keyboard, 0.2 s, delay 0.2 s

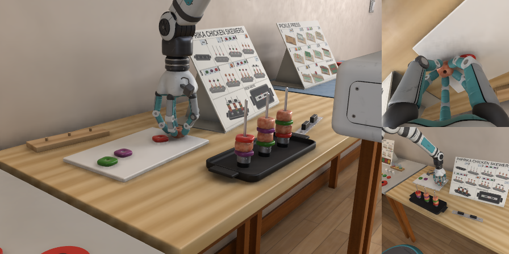R -33 300 994, 0 100 0, -80 0 60, 29, tips 0 -23 147, 22 -7 146, 13 19 147, -12 17 147, -21 -7 146. Base. Camera 334, 0 29 96, 100 0 0

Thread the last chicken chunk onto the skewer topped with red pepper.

> d1 r16 x15
